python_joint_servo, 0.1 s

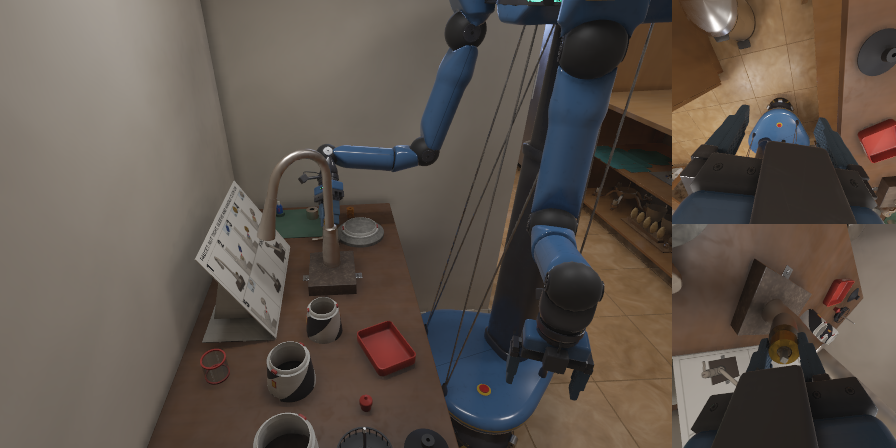R joints 14 9 89 45 -94 147, 524 -168 145, 20 67 -71, -46 71 54, 39. L joints 50 8 102 0 -110 1, 332 520 146, 0 0 -100, 78 -62 0, 94. Torso joints 727. Base. Camera 804 867 780, -24 -82 -51, -95 30 -4
right.servo_j([0.250, 0.154, 1.553, 0.781, -1.639, 2.565])
right.gripper.move(0.039)
left.servo_j([0.880, 0.131, 1.788, -0.002, -1.921, 0.018])
left.gripper.move(0.094)
torso.move(0.727)
base.move(0.000, 0.000, 0.000)

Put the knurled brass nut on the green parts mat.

right.servo_j([0.251, 0.155, 1.554, 0.781, -1.644, 2.190])
right.gripper.move(0.000)
